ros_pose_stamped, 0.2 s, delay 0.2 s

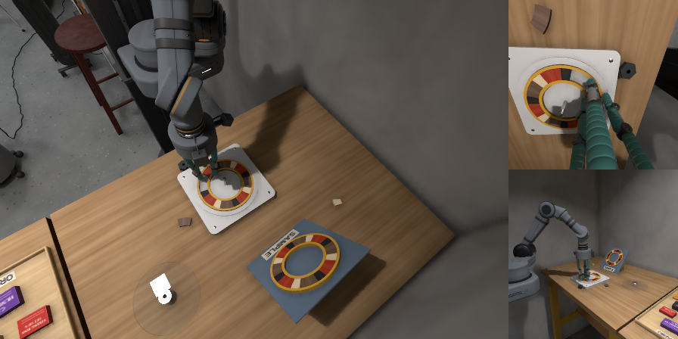R 446 -71 40, 2 1 -100, -72 -70 -2, 33. Base. Camera 785 -159 681, -37 28 -89, 57 82 2
pose: {position: {x: 0.4455, y: -0.0710, z: 0.0404}, orientation: {x: -0.921, y: 0.389, z: -0.008, w: 0.007}}
gripper: {position: 0.0335}
base: {forward: 0.0000, left: 0.0000, turn_left: 0.000}

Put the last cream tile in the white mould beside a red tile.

pose: {position: {x: 0.4695, y: -0.0497, z: 0.0785}, orientation: {x: -0.938, y: 0.347, z: -0.014, w: 0.004}}
gripper: {position: 0.0365}
base: {forward: 0.0000, left: -0.0002, turn_left: 0.000}
